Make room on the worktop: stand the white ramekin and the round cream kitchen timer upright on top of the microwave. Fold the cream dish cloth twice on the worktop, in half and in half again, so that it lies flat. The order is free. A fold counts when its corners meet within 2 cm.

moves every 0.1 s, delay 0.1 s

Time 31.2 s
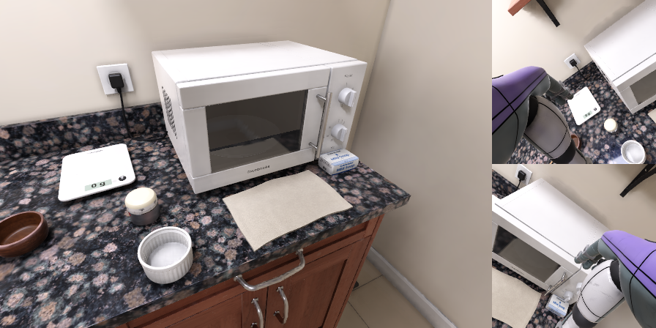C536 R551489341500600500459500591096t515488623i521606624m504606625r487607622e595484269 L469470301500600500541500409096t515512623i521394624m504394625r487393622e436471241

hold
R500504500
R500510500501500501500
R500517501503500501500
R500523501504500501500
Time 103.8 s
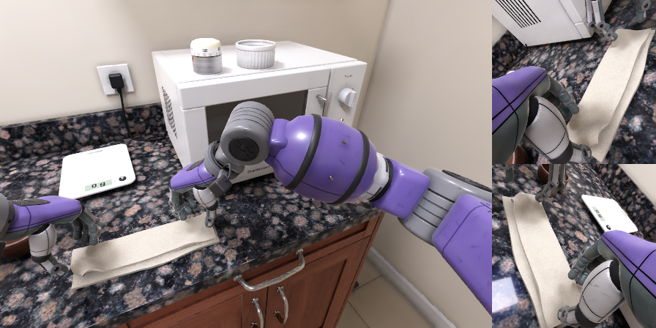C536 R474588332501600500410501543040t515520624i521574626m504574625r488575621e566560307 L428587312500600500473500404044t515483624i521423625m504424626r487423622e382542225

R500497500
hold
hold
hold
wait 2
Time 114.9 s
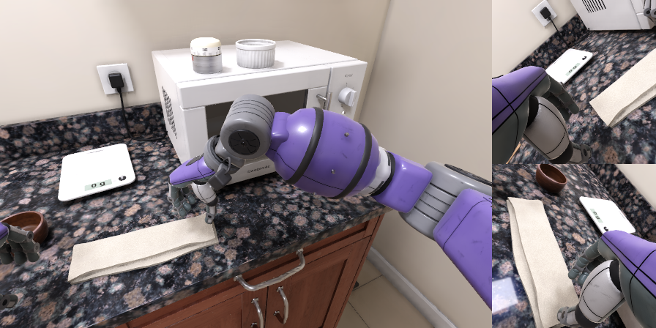C536 R474586332501600500410501544042t515518624i521575626m504575625r488576621e566558308 L416580296497598520512520403044t515483624i521423625m504424626r487423622e377540200

R491495497502504500500 L471486484497510499500
R489494496502505500500 L473487486498510499500
R486493495502507500500 L474488487498511500500
R483492493503509499500 L474488487498511500500
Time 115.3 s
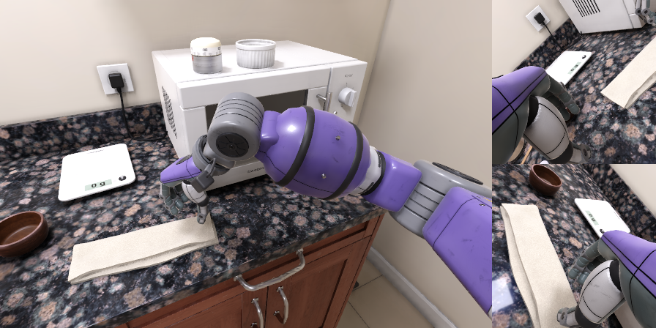C536 R469584331501600502414499551043t515518624i521575626m504576625r488576621e561558309 L404574290500599516497516401044t515483624i521423625m504424626r487423622e378536187

R481493492504510499500 L474490487498511500500
R480494492504510499500 L473491487498512500500
R480497493504510498500 L475492487498512500500
R479500493504509497500 L476493487498511500500
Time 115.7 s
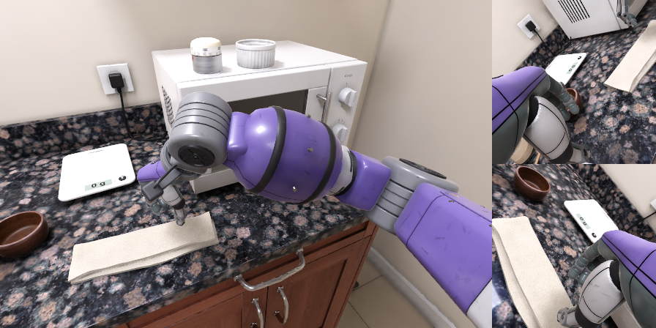C536 R461581328504600508423498563043t515518624i521575626m504576625r488576621e550558311 L393570284503599514480514403044t515483624i521423625m504424626r487423622e379534181

R478500492505509497500 L475493487498512501500
R478500492505509497500 L474492488498512501500
R479500493505510497500 L475492488498512501500
R478500492506510497500 L474493489498513501500
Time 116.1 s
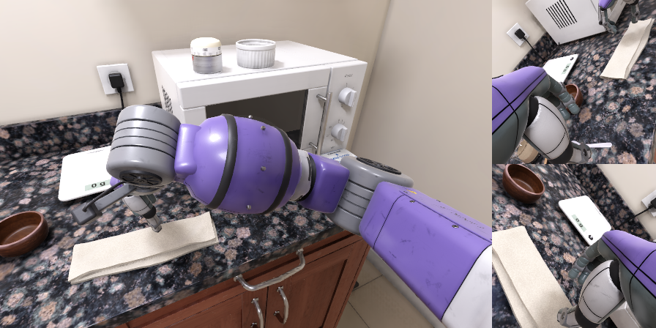C536 R453581325509599513431497572043t515518624i521575626m504576625r488576621e539558312 L383567279504599511466511407044t515483624i521423625m504424626r487423622e379534180

R478501492506509496500 L475495489498513501500
R477501493506509496500e465491494 L475495488498513501500
R479500493505509496500e467485495 L477495489498512501500
R479500493505509496500e467482494 L479496490499511501500
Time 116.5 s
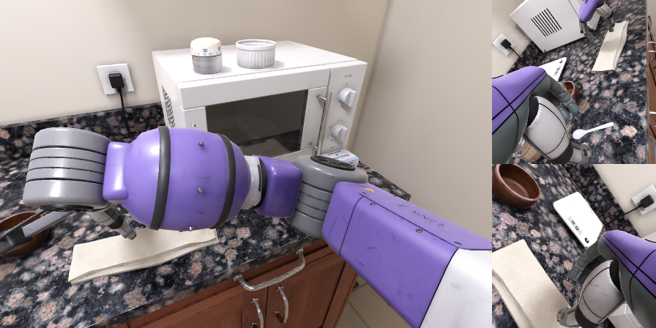C536 R443581322518596520443494582043t515518624i521575626m504576625r488576621e520553309 L371564274504600507446509416044t515483624i521423625m504424626r487423622e378534185

R479500493504508495500 L483498492499509501500
R478499492504508495500e465484488 L486498493499508501500
R478503492504508495500e465482486 L490499495499506500500e499497508
R478505493505509495500e466482483 L492499496499504500500
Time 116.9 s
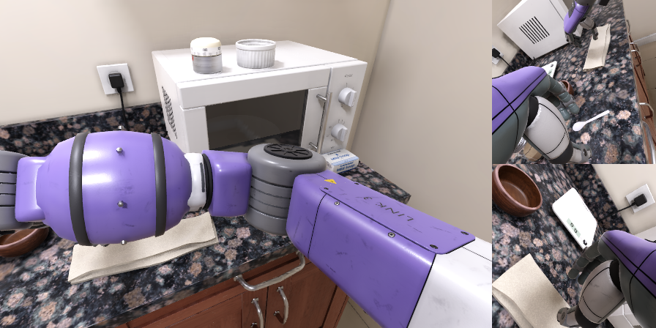C536 R434582319528593522453493588043t515518624i521575626m504576625r488576621e505546304 L365563271505600506436508423044t515483624i521423625m504424626r487423622e378533188

R480509494504508495500e468486481
R483511494503507495500e471489480
R486511495503506496500e475491481 L500501500
R487509496502505497500
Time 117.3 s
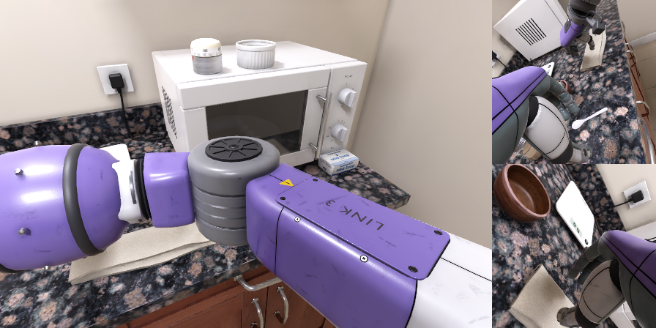C536 R427586317537590523463491592043t515518624i521575626m504576625r488576621e492541296 L364564270505600505435507424044t515483624i521423625m504424626r487423622e378533189

R490508497502504497500
R493506497
R497503498501501499500
R499500500
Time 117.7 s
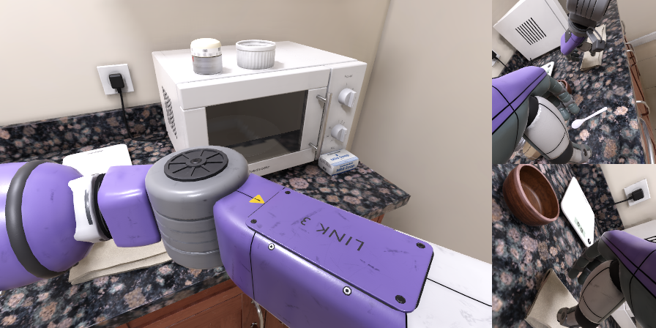C536 R424589316541588523467491594043t515518624i521575626m504576625r488576621e487542291 L364564270505600505435507424044t515483624i521423625m504424626r487423622e378533189

hold
L500500500500501500500
hold
hold
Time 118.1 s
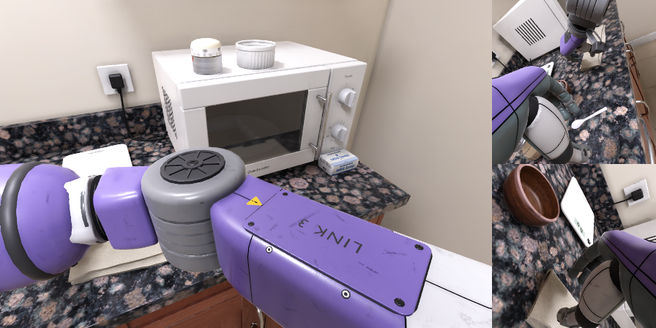C536 R423588316541588524467491594043t515518624i521575626m504576625r488576621e487542291 L364564270505600505435507425044t515483624i521423625m504424626r487423622e377533189

R501503500499500500500
R501506500
R500509501499500500500
R500510501498500500500
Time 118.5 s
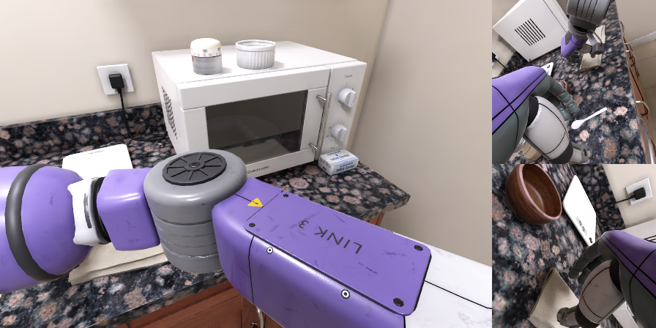C536 R424591316541588522467492594043t515518624i521575626m504576625r488576621e487543291 L364564270505600505435507425044t515483624i521423625m504424626r487423622e377533189

R500510500498500499500
R500510500
R500509500499500500500
R500507501499500500500
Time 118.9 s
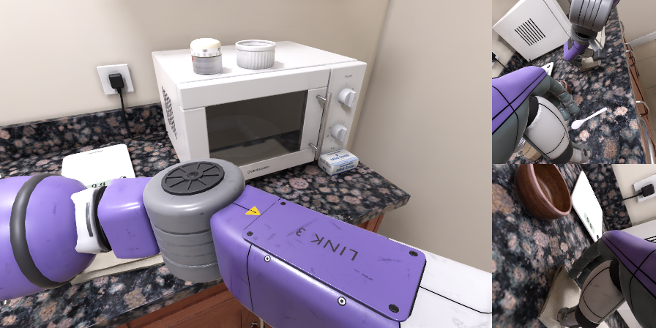C536 R424595316542588520467494594043t515518624i521575626m504576625r488576621e487546290 L364564270505600505435507425044t515483624i521423625m504424626r487423622e377533189

R500504501
R500502500
hold
hold
R500501500i500501500
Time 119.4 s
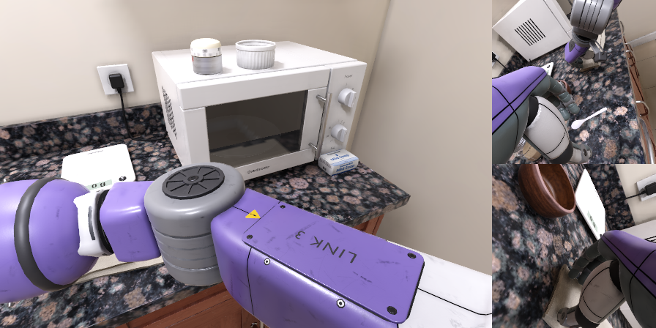C536 R424596316542588520467495594043t515518624i521575626m504576625r488576621e487546290 L364564270505600505435507425044t515483624i521423625m504424626r487423622e377533189

R500502500
R500503500
R500503500
R500503500
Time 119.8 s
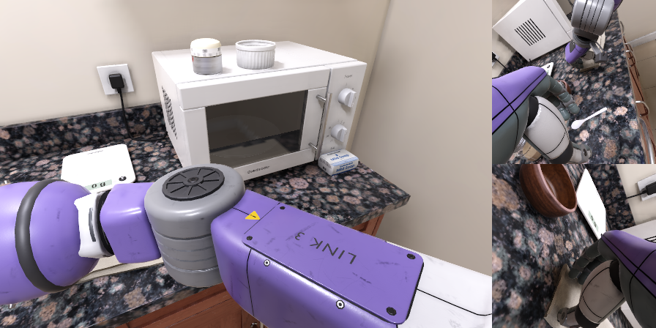C536 R424597316542588520467495594042t515518624i521575626m504576625r488576621e487546290 L364564270505600505435507425044t515483624i521423625m504424626r487423622e377533189

hold
R500502500
Rt501499500
R500503501
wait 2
Rt502499501i500502500
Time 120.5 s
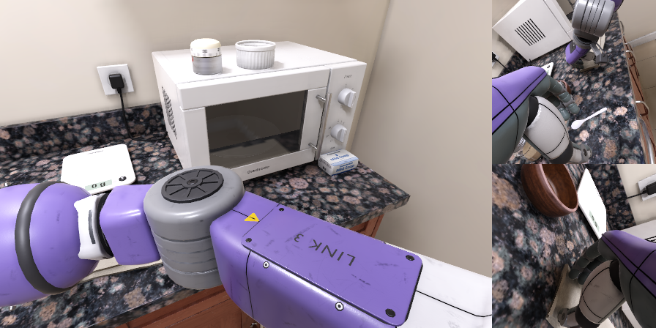C536 R424597316542588520467495594042t514518625i520575625m504576625r488576621e487547290 L364564270505600505435507425044t515483624i521423625m504424626r487423622e377533190

hold
R501502500i501503500
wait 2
Rt501503499i500499500r500495500
Rt501511498i500495500m500497500r500494500
R500503501t502519496i500490499m500495499
Rt502520496i500489498m500494499
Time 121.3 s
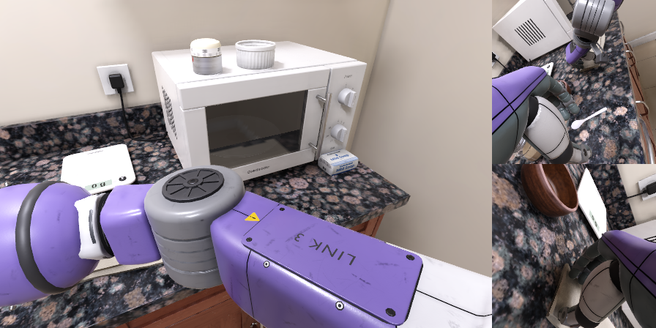C536 R424597317542588520467495594035t514524624i521574625m504574625r488572621e487547290 L364564270505600505435507425044t515483624i521423625m504424626r487423622e377533190

Rt502518495i500488497m500493498r500497500
Rt501507499i500493499m500495500r500496500
Rt500499501i500498500r500495500
R501503500t500494503i500500501r500495500
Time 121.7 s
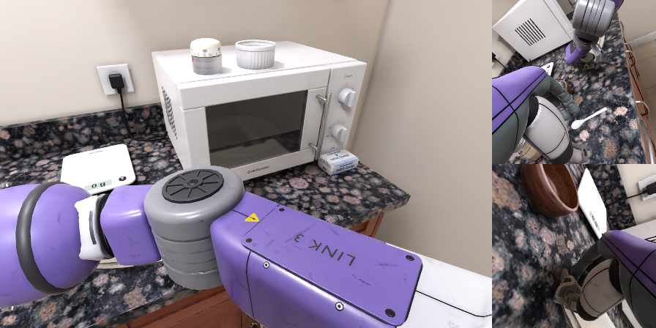C536 R424598317542588520467494594010t516541620i520564623m504567624r488568621e487547290 L364564270505600505435507425044t515483624i521423625m504424626r487423622e377533189

Rt500494502r500496500
Rt500494502r500497500
Rt500494502i501501501r500499500
R501503500t500492502i501503501m500502501r500503500
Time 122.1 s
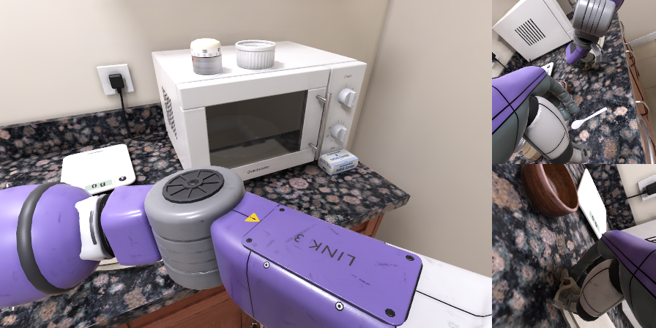C536 R424598317542588521467494594015t515535622i520564624m504566624r488563621e487547290 L364564270505600505435507425044t515483624i521423625m504424626r487423622e377533190

Rt500489502i501505501m500503501r500507500
Rt500490502i500506502m500504501r500507500
R500503500t501490501i500506501
Rt502492501i500507501
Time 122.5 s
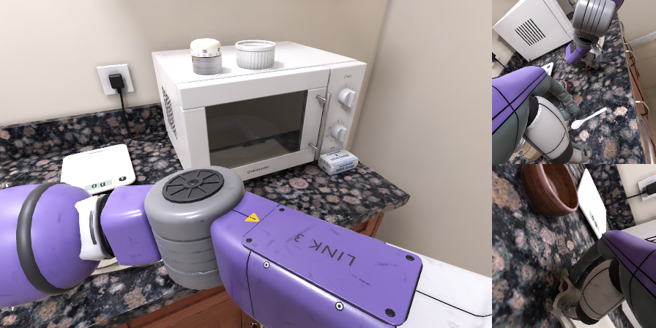C536 R424597317542588520467494594026t513527624i520566625m504570625r488570621e487547290 L364564270505600505435507425044t515483624i521423625m504424626r487423622e377533190

R501503500t502493501i501507501
hold
Rt502502500i501501501m500499500r500496500
Rt502511498i500496499m500497499r500494500
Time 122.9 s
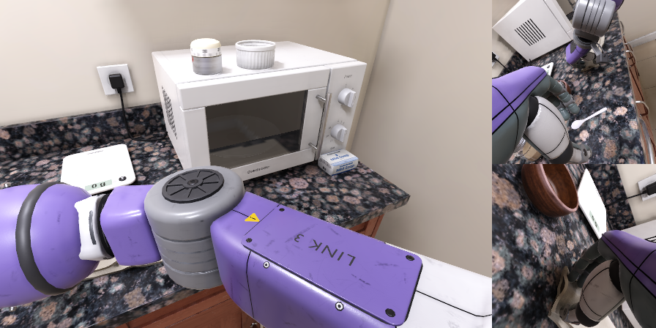C536 R424597316542588520467494594032t513523624i521570625m504570625r488570621e487547290 L364564270505600505435507425044t515483624i521423625m504424626r487423622e377533190

Rt503518496i500492498m500495498r500495500
R500502501t503519495i500490498m500495498
Rt503519493i500488497m500494498r500498500
R500502500t502511496i500491498m500495499r500498500
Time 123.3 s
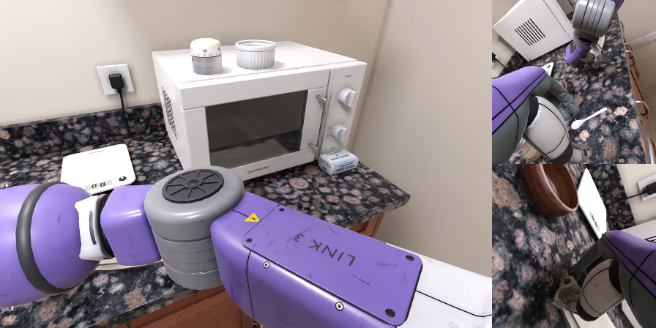C536 R424597317542588520467494594009t516540621i521563624m504565624r488565621e487547290 L364564270505600505435507425044t515483624i521423625m504424626r487423622e377533189

R501503500t501511496i500491497m500495499r500497500
Rt501509497i500491498
Rt501506498i500493498m500497500r500498500
Rt500502500i500494499m500498500r500498500
Rt500503500r500497500
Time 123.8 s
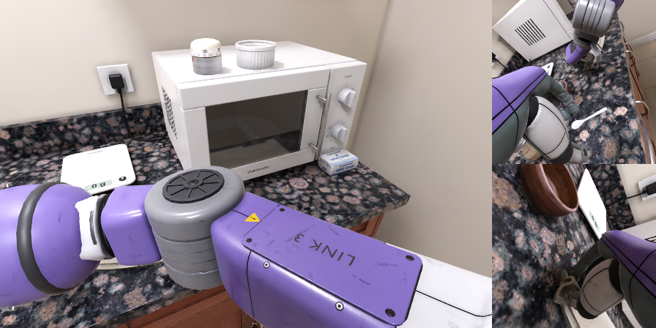C536 R424598317542588521467494594004t516543620i521562624m504562624r488561621e487547290 L364564270505600505435507425044t515483624i521423625m504424626r487423622e377533190

Rt500502500m500498500
Rt501510496i500490497m500496499
Rt502511496i500489497m500495499r500499500
Rt502515494i500487496m500494498
Rt502516493i500486496r500499500
Rt502516493m501493498r500498500
Rt502516493
Rt502517492i499485495
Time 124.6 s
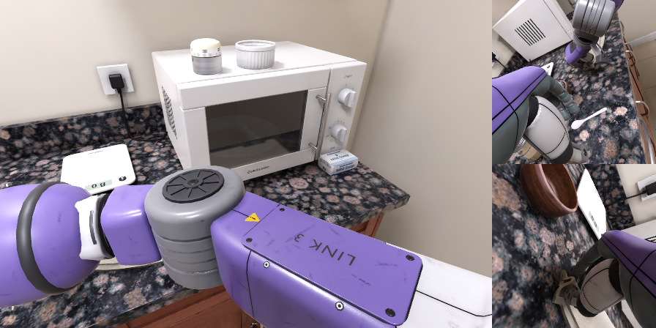C536 R424597317542588521467494594002t516543621i521561625m504559625r488557621e487547290 L364564270505600505435507425044t515483624i521423625m504424626r487423622e377533190

R501503499m500493497r500498500
Rt502518492
Ri499484495
Rm500492497
R501503500r500499500
Rt502519491i500483494
Rm501492497r500499500
Rr500499500
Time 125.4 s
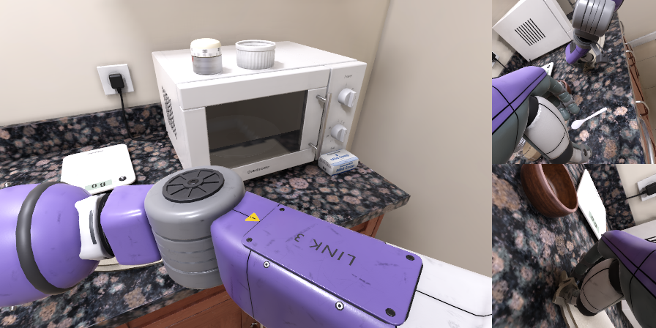C536 R424597317542588521467494594001t516543622i521560625m504558625r488554622e487547290 L364564270505600505435507425044t515483624i521423625m504424626r487423622e377533190

hold
Rm501492496r500499500
Rt502520491
hold
R500500500499500501500
R501499500498500502500r500499500
R503497501497500504500i499483493m500491496
R504493501497500506500
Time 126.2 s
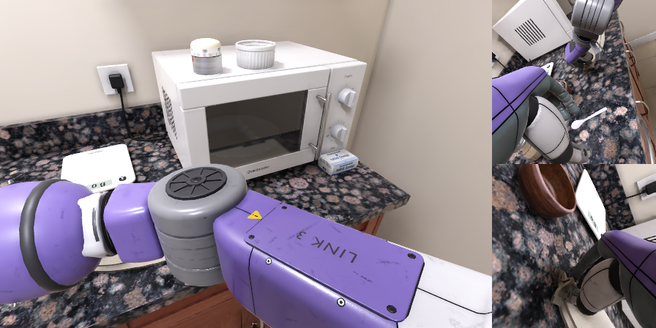C536 R424597317540590519467495594001t517544622i521560626m504558625r487553622e489547292 L364564270505600505435507425044t515483624i521423625m504424626r487423622e377533190

R505489502497500508500
R505487502497500509500i499482493
R505488502496500509500e517490516
R505490502496500509500
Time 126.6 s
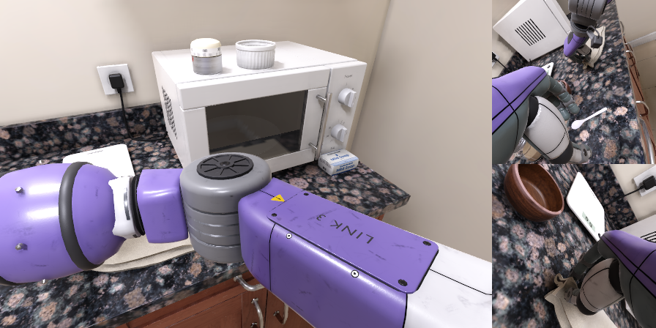C536 R426592317528595515467495594000t517544622i521560625m504557625r488553622e496545299 L364564270505600505435507425044t515483624i521423625m504424626r487423622e377533189

R505491502496500509500
R505492502496500509500t501520490e517498512
R505491502496500509500
R505491502497500509500
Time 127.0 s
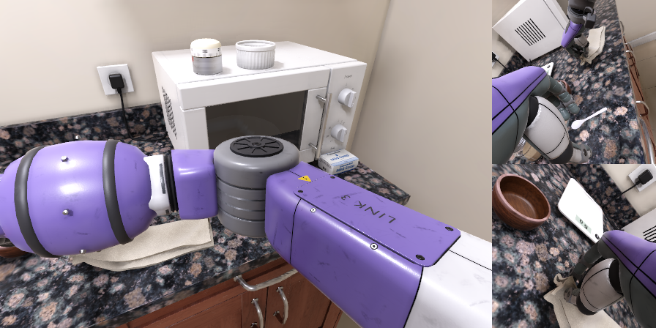C536 R427588318515598510468495595000t517544622i521560625m504557625r488553622e504544304 L364564270505600505435507425044t515483624i521423625m504424626r487423622e377533189

R505493502497500509500
R505494502496500508500
R505495502497500507500
R504496502498500505500
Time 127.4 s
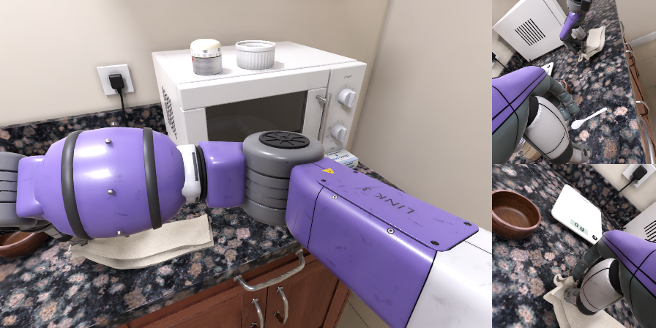C536 R429585318502600505468496595000t517544622i521560625m504557625r488553622e511545307 L364564270505600505435507425044t515483624i521423625m504424626r487423622e377533189

R502498501499500503500
R501500500499500502500
hold
hold
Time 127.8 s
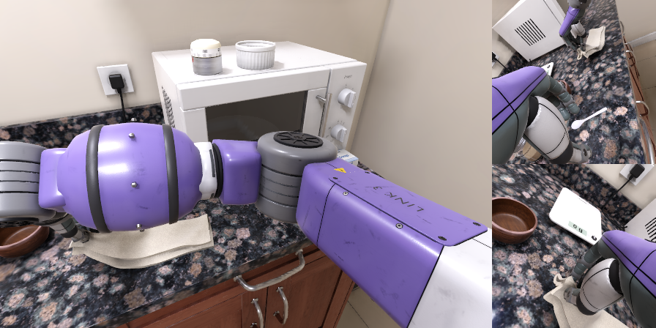C536 R430585319498600504469496595000t517544622i521560625m504557625r488553622e513546308 L364564270505600505435507425044t515483624i521423625m504424626r487423622e377533189

hold
R500499500
R501498501499500502500
R503497501499500504500
R504497501498500504500
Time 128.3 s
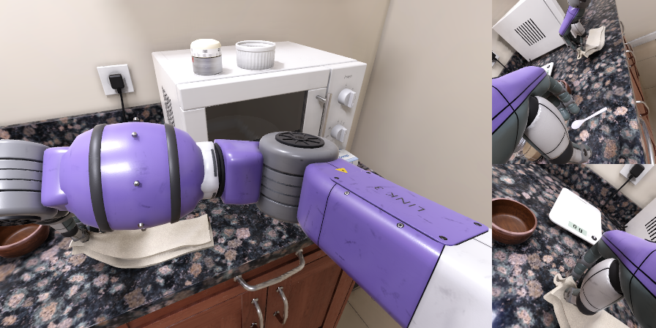C536 R430584319496600503469496595000t517544622i521560625m504557625r488553622e514546309 L364564270505600505435507425044t515483624i521423625m504424626r487423622e377533189

R504496501498500505500
R505496502498500507500
R506495502497500508500
R507495502496500508500
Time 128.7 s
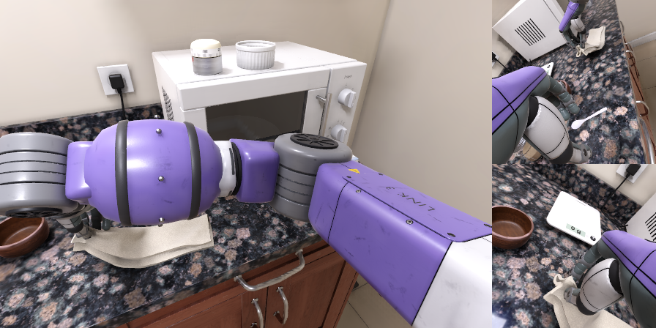C536 R431583319488599501469495595000t517544622i521560625m504557625r488553622e518548310 L364564270505600505435507425044t515483624i521423625m504424626r487423622e377533189

R508495502496500509500e520503506
R508494503496500510500
R509495503496500510500
R509496503496500510500
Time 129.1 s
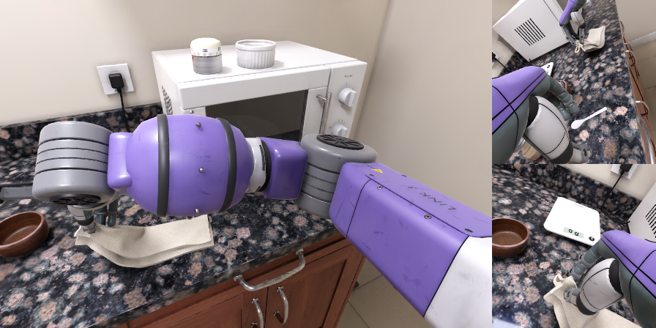C536 R434580320475597496470497595000t517544622i521560625m504557625r488553622e527549312 L364564270505600505435507425044t515483624i521423625m504424626r487423622e377533189

R509497504496500510500
R509497504496500510500
R510498504497500510500
R510498504497500510500
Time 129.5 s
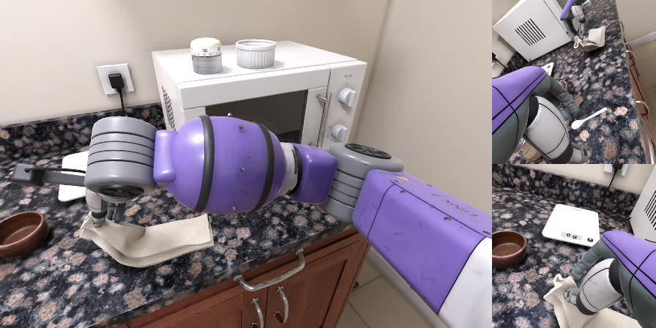C536 R437578321461592490470497595000t517544622i521560625m504557625r488553622e537553313 L364563270505600505435507425044t515483624i521423625m504424626r487423622e377533189

R510498504496500510500
R510498504496500510500
R511498504496500510500
R511498504496500510500
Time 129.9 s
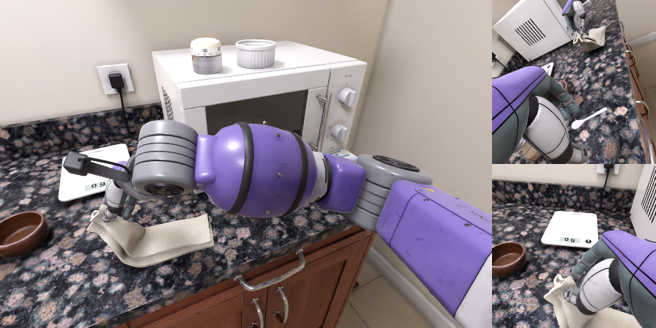C536 R441577323448584486470497595000t517544622i521560626m504556625r488553622e547557312 L364563270505600505435507425044t515483624i521423625m504424626r487423622e377533189

R511499504496500510500e525506495
R512500504496500510500
R512500504496500510500
R512501505496500510500
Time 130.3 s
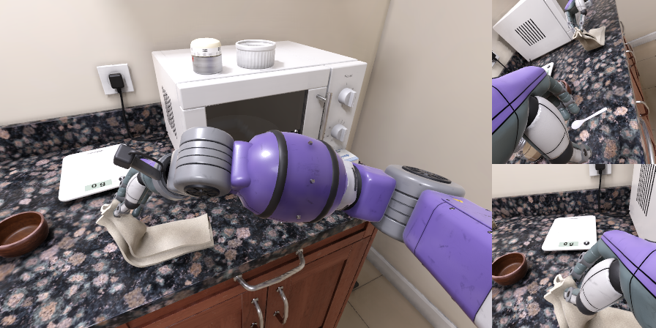C536 R446576324436575482471498596000t517544622i521560626m504556625r488553622e557561309 L364564270505600505435507425044t515483624i521423625m504424626r487423622e377533189

R512501505496500510500
R512501504496500510500
R512503504497500510500
R512504505497500510500
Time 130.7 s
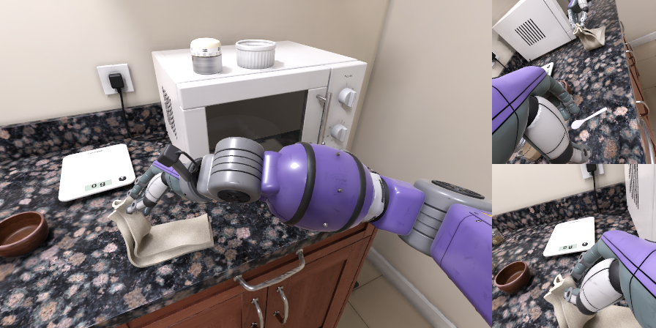C536 R451576326425562477471499596000t517544622i521560626m504556625r488553622e569565304 L364564270505600505435507425044t515483624i521423625m504424626r487423622e377533189

R513505505496500510500
R513506505496500510500
R513508505496500510500
R514508505496500510500
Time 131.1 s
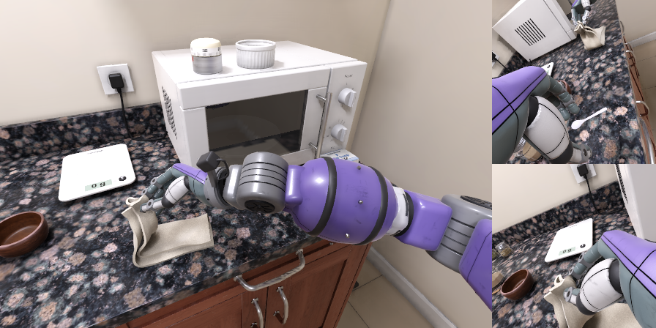C536 R456578328416549475471500596000t517544622i521560626m504556625r488553622e577568299 L364564270505600505435507425044t515483624i521423625m504424626r487423622e377533189

R513508505497500508500
R512509504498500507500
R510509504498500506500
R509508504498500505500
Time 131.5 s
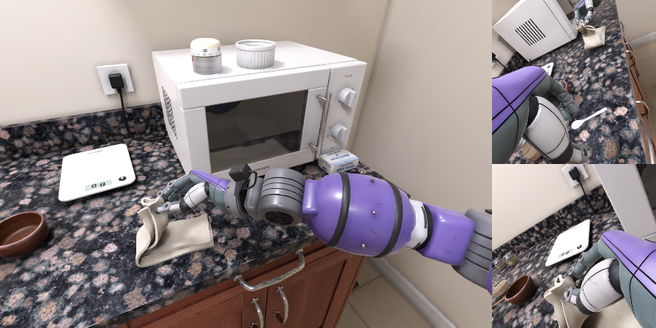C536 R461581330411537473471500596000t517544622i521560626m504556625r488553622e582569295 L364564270505600505435507425044t515483624i521423625m504424626r487423622e377533189

R508507503498500504500
R506506502
R503504502500500501500
R500501501500500501500
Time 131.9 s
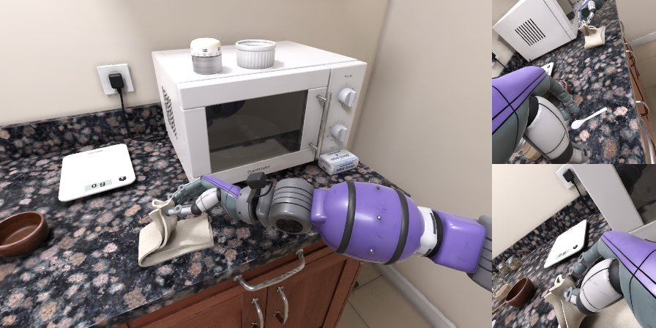C536 R464583331410533472471501596000t517544622i521560626m504556625r488553622e585568293 L364564270505600505435507425044t515483624i521423625m504424626r487423622e377533189

hold
hold
hold
R502500500
R503501500500500501500
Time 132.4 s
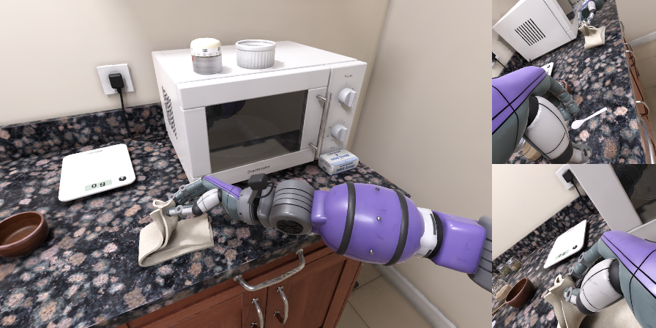C536 R464583331409532472471501596000t517544622i521560626m504556625r488553622e585569293 L364564270505600505435507425044t515483624i521423625m504424626r487423622e377533189

R505501500499500502500
R507501500499500502500
R507502500499500502500
R507503501499500502500
